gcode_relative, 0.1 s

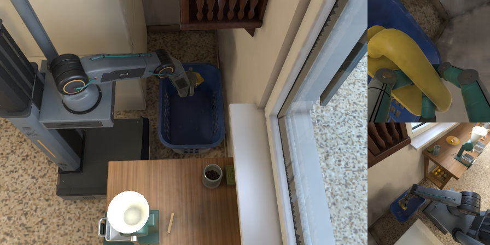R 528 375 454, 13 75 -64, 92 15 36, 0, tips 0 -8 144, 6 3 144, -5 2 143. Camera 480 -730 2212, 0 41 -91, 100 -3 -1

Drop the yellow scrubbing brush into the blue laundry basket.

G4 P0
